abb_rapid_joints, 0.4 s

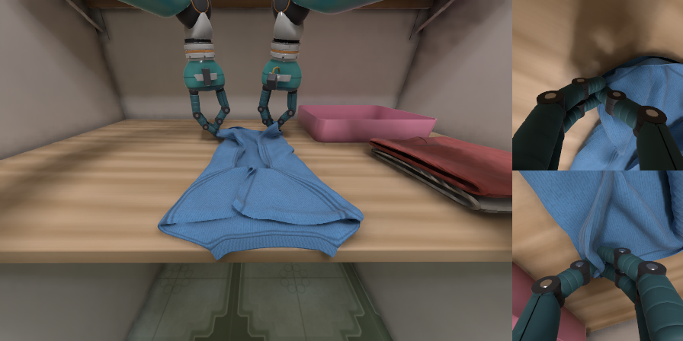R joints 110 34 -78 61 84 -75 -20, 664 -32 843, 21 6 -97, 27 95 12, 0, tips 0 -6 147, 12 7 147, -12 10 148. L joints 112 46 -87 68 -85 75 -20, 644 132 838, 10 -3 -99, 41 -91 7, 0, tips 0 6 146, 12 0 146, -12 -4 147. Torso joints 397. Base. Head 2 28. Camera 189 3 951, 88 3 -47, 3 -100 0
T_ROB_R: MoveAbsJ [110.5,33.6,-78.2,61.4,84.0,-75.1,-20.5], vmax, fine, tool0;
T_ROB_R: g_MoveTo 0.0;
T_ROB_R: Set_thumb [0.0,-6.3,147.1];
T_ROB_R: Set_index [11.5,7.4,147.4];
T_ROB_R: Set_middle [-11.5,9.6,148.0];
T_ROB_L: MoveAbsJ [111.9,46.5,-86.6,68.4,-84.6,75.0,-19.6], vmax, fine, tool0;
T_ROB_L: g_MoveTo 0.0;
T_ROB_L: Set_thumb [0.0,6.4,145.5];
T_ROB_L: Set_index [11.5,0.2,146.0];
T_ROB_L: Set_middle [-11.5,-4.3,147.2];
Set_torso [396.8];
Set_base [0.0,0.0,0.0];
Set_head [2.0,28.0];

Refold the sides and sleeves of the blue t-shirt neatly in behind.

T_ROB_R: MoveAbsJ [110.6,33.3,-78.3,61.0,83.8,-75.0,-21.1], vmax, fine, tool0;
T_ROB_R: Set_thumb [0.0,7.6,140.6];
T_ROB_R: Set_index [11.5,-1.8,143.2];
T_ROB_R: Set_middle [-11.5,-1.5,143.2];
T_ROB_L: MoveAbsJ [112.0,46.5,-86.6,68.6,-84.7,75.1,-19.4], vmax, fine, tool0;
T_ROB_L: Set_thumb [0.0,-3.1,141.7];
T_ROB_L: Set_index [11.5,6.2,143.1];
T_ROB_L: Set_middle [-11.5,4.3,143.0];
Set_head [1.9,28.0];
